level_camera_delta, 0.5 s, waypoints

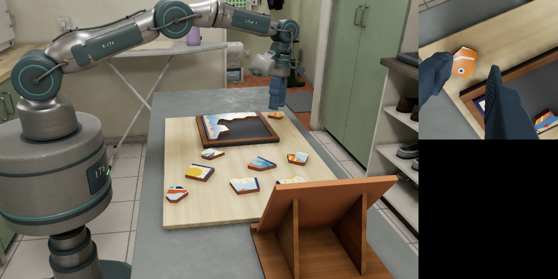R 215 429 1135, -10 98 -19, -51 -22 -83, 47. Base. Camera 1355, -1 44 90, 100 2 0

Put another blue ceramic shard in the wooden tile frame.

R500499496500500500500 B496518500
